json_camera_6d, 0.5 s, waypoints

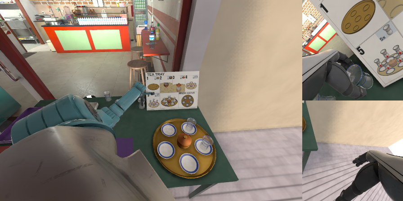R 446 402 246, 0 74 67, 79 -41 46, 96, tips 15 -12 123, 21 106 124, 4 106 125. L -77 2 885, 0 75 67, 19 65 -73, 68, tips 16 -5 125, 21 -88 125, 4 -87 125. Base. Head 52 42. Camera 674, 0 -74 -67
{"right": {"position": [0.446, 0.402, 0.246], "rotation": [-0.616, -0.527, 0.585, 0.788, -0.412, 0.458], "gripper": 0.096, "thumb": [0.015, -0.012, 0.123], "index": [0.021, 0.106, 0.124], "middle": [0.004, 0.106, 0.125]}, "left": {"position": [-0.077, 0.002, 0.885], "rotation": [0.982, -0.126, 0.142, 0.190, 0.654, -0.732], "gripper": 0.068, "thumb": [0.016, -0.005, 0.125], "index": [0.021, -0.088, 0.125], "middle": [0.004, -0.087, 0.125]}, "base": [0.000, 0.000, 0.000], "head": [0.908, 0.733]}

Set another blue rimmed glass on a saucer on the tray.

{"right": {"position": [0.446, 0.402, 0.246], "rotation": [-0.616, -0.527, 0.585, 0.788, -0.412, 0.458], "gripper": 0.096, "thumb": [0.015, -0.012, 0.123], "index": [0.021, 0.106, 0.124], "middle": [0.004, 0.106, 0.125]}, "left": {"position": [-0.077, 0.002, 0.885], "rotation": [0.982, -0.126, 0.142, 0.190, 0.654, -0.732], "gripper": 0.054, "thumb": [0.016, -0.010, 0.125], "index": [0.021, -0.078, 0.125], "middle": [0.004, -0.078, 0.125]}, "base": [0.000, 0.000, 0.000], "head": [0.907, 0.733]}
